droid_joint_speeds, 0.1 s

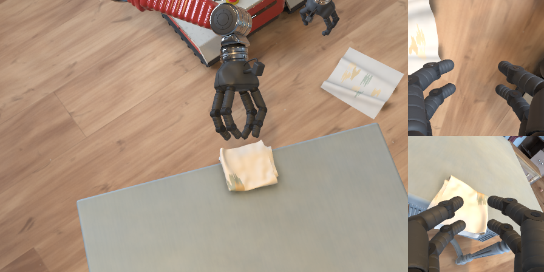R joints 155 52 -108 76 -130 63 -63, 862 -524 862, 79 -48 -39, -23 -81 54, 30, tips 19 -23 147, 18 23 147, -18 23 147, -18 -23 147. L joints 35 22 -43 106 17 -92 64, 429 130 172, 0 0 -100, -95 -31 0, 57, tips 18 36 147, 18 -37 147, -18 -37 146, -18 37 146. Torso joints 5. Camera 1357 -884 2164, -37 20 -91, 58 81 -6

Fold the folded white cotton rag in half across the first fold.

[-0.18, 0.24, 0.23, 0.35, -0.32, -0.02, -0.56, 0.76, 0.000, 0.000, 0.000, 0.000, 0.000, 0.000, 0.000, 0.000, 0.000, 0.000, 0.000, 0.000, -0.01, 0.00, 0.00, -0.02, 0.00, 0.01, 0.00, 0.55, 0.000, 0.000, 0.000, 0.000, 0.000, 0.000, 0.000, 0.000, 0.000, 0.000, 0.000, 0.000, 0.004]
